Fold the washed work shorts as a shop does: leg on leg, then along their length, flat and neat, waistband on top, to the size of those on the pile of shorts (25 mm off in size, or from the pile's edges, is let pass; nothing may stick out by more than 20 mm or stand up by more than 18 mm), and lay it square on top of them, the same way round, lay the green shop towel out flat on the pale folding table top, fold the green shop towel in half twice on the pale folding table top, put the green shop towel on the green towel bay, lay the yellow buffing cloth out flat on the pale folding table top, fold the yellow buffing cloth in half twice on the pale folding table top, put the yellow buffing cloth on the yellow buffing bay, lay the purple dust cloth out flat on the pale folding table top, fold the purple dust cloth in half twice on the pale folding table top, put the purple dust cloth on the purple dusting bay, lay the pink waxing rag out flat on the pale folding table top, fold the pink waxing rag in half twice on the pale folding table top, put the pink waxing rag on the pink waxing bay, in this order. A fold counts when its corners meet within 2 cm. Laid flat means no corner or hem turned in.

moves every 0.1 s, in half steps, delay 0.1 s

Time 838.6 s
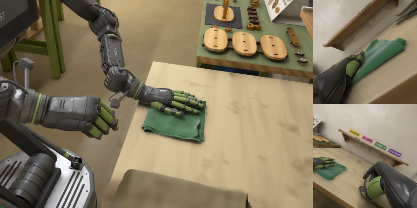C539 R479613369550584521586450492013t515527624i515566625m506544574r490540566l479540560e377565314 L523659428551585487417553519028t554396574i527360601m504347602r483355597l460377585e460617513

Lt501500500i500497496
Li500501500
hold
Lt501501501i500501500
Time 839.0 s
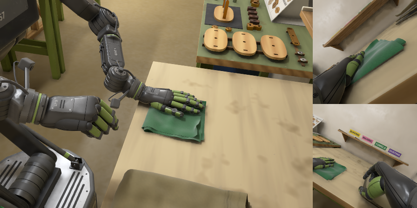C539 R479613369550584521586450492013t515527624i515566625m506544574r490540566l479540560e377566314 L523659428551585487417552519028t555396574i527359601m504347602r483355597l460377585e460617513

Li500496494
Li500495493
Lt501500500i500494492
Li500497495
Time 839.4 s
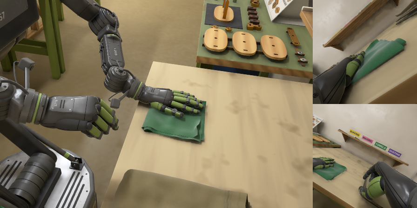C539 R479613369551584521586450492013t515527624i515566625m506544574r490540566l479540560e377566314 L523659428551585487417552519028t555396575i526359600m504347602r483355597l460377585e460617513

Li500501500
Li500501500
L500504504t501500500i500501500
L500494504i501496494
